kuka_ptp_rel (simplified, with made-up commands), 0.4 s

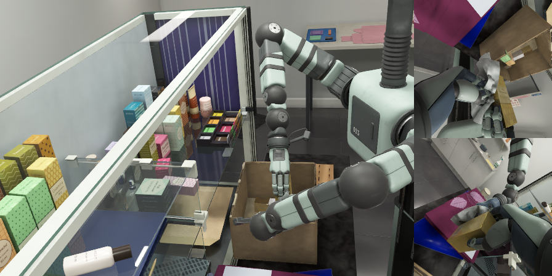R joints 132 26 45 132 11 6 -60, 369 4 374, 0 9 -100, 36 93 8, 46, tips 12 8 104, 17 67 105, 3 67 105, -10 67 102. L joints 103 32 44 94 9 -63 79, 391 35 338, -38 -92 8, 45 -10 89, 0, tips 11 -35 104, 18 -43 106, 3 -41 106, -10 -38 102. Torso joints 824. Base. Camera 702 966 1093, -11 -88 -46, -98 19 -11

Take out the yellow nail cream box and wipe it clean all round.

R: PTP_REL {A1 0.11, A2 -0.09, A3 0.10, A4 0.21, A5 0.07, A6 0.20, A7 0.19}
R: GRIP(31.4)
L: PTP_REL {A1 -0.87, A2 1.08, A3 -2.05, A4 3.31, A5 -0.52, A6 3.51, A7 -2.49}
